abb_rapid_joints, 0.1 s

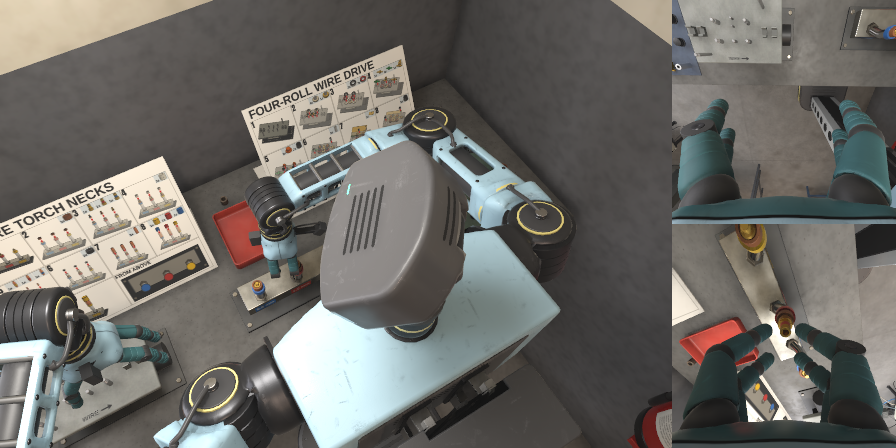R joints 77 9 -89 100 -104 91 112, 364 54 160, 0 -1 -100, -93 36 0, 23, tips 18 -19 131, 19 19 131, -19 19 131, -19 -19 131. L joints 63 125 -43 142 -62 92 -66, 244 375 333, 0 0 -100, 0 -100 0, 112, tips 19 66 131, 19 -66 131, -19 -66 131, -19 66 131. Torso joints 783. Base. Camera -88 165 1079, 45 -23 -86, -49 -87 -2
T_ROB_R: MoveAbsJ [76.5,9.0,-89.5,99.7,-103.6,90.9,111.7], vmax, fine, tool0;
T_ROB_R: g_MoveTo 22.7;
T_ROB_R: Set_thumb [18.5,-19.4,131.3];
T_ROB_R: Set_index [18.6,19.5,131.1];
T_ROB_R: Set_middle [-18.6,19.4,130.8];
T_ROB_R: Set_ring [-18.6,-19.3,130.9];
T_ROB_L: MoveAbsJ [62.8,124.7,-43.4,141.8,-62.2,92.0,-66.1], vmax, fine, tool0;
T_ROB_L: g_MoveTo 111.7;
T_ROB_L: Set_thumb [18.6,66.1,131.0];
T_ROB_L: Set_index [18.6,-66.1,131.0];
T_ROB_L: Set_middle [-18.6,-66.1,131.0];
T_ROB_L: Set_ring [-18.6,66.1,131.0];
Set_torso [783.4];
Set_base [0.0,0.0,0.0];

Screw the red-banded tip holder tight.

T_ROB_R: MoveAbsJ [78.2,8.7,-91.3,101.2,-102.3,89.5,84.8], vmax, fine, tool0;
T_ROB_R: g_MoveTo 23.0;
T_ROB_R: Set_thumb [18.5,-20.0,130.9];
T_ROB_R: Set_index [18.6,19.4,131.1];
T_ROB_R: Set_middle [-18.6,18.9,130.9];
T_ROB_R: Set_ring [-18.6,-18.7,130.8];
Set_base [-0.1,0.0,0.0];
